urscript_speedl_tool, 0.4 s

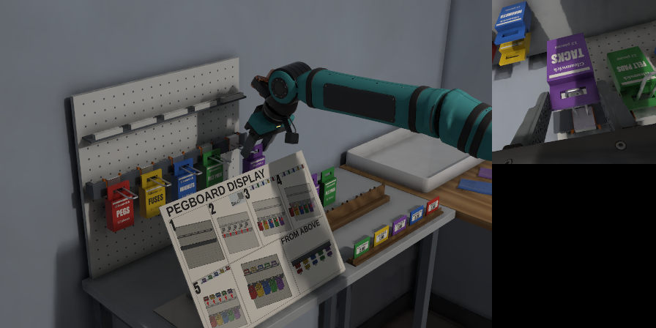R 23 611 1505, -36 86 37, -72 -1 -69, 54. Camera 1672, 0 40 92, 100 0 0

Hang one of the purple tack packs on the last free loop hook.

speedl(in_tool([-0.087, 0.002, 0.060, 0.00, 0.00, 0.00]), a=5)
rq_move(149)
